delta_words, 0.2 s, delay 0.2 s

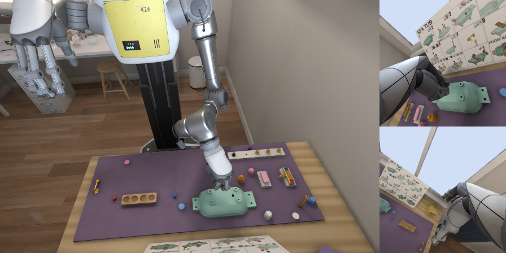R -277 212 375, 0 100 0, 6 0 -100, 104, tips 9 -10 133, 25 112 135, 7 113 135, -11 113 131. L 64 640 328, 5 100 -6, -50 8 86, 3, tips 16 -37 134, 25 -55 136, 6 -59 135, -11 -46 60. Base. Camera 780, -4 72 69, 100 5 0

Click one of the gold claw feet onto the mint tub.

R right 0 L left 24 down 23 near 32 ccw 4 close 3t500487496i500501499m500505497r500501501 B500500500
